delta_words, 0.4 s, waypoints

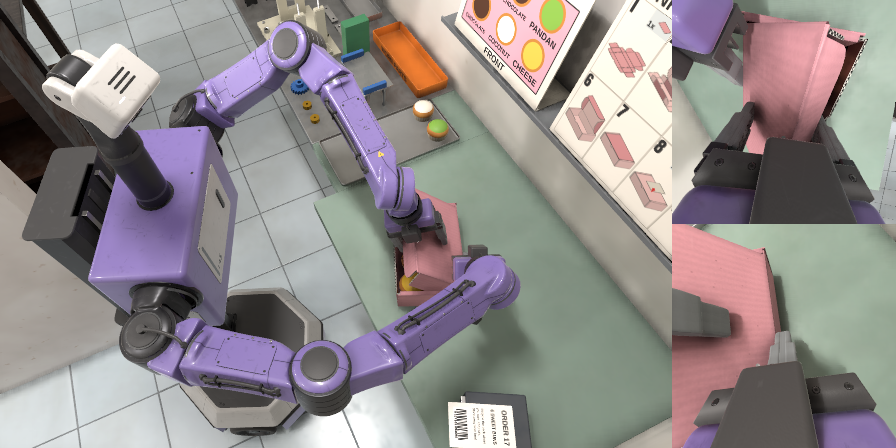R 214 953 477, 1 79 62, 100 -1 -1, 0. L 115 915 506, 31 95 0, -95 31 1, 81. Base. Camera 1018, -7 85 52, 100 8 0

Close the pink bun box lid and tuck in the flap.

R right 1 down 1 away 1 tipaway 0 L left 3 down 14 tipleft 7 close 2 B500500500
